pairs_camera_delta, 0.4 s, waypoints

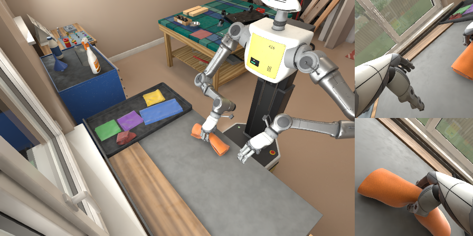R 200 124 1288, 7 70 72, -73 52 -44, 21, tips 15 30 134, 25 68 136, 6 68 135, -11 64 132. L 366 187 1053, -9 75 66, 89 -24 39, 98, tips 9 6 134, 25 -109 135, 7 -108 135, -11 -109 131. Base. Camera 1061, -7 -69 -72

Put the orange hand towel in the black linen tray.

R: position x=-4 y=-16 z=-18 rotation rx=+0.0 ry=-0.4 rz=-0.4 grip=-2 thumb thumb_x=+0 thumb_y=+2 thumb_z=+0 index index_x=+0 index_y=-1 index_z=+0 middle middle_x=+0 middle_y=+0 middle_z=+0 ring ring_x=+0 ring_y=-1 ring_z=+0 | L: position x=+0 y=+0 z=+0 grip=+1 thumb thumb_x=+0 thumb_y=+0 thumb_z=+0 index index_x=+0 index_y=-1 index_z=+0 ring ring_x=+0 ring_y=-1 ring_z=+0 | base forward=+0 left=+0 turn_left=+0.0
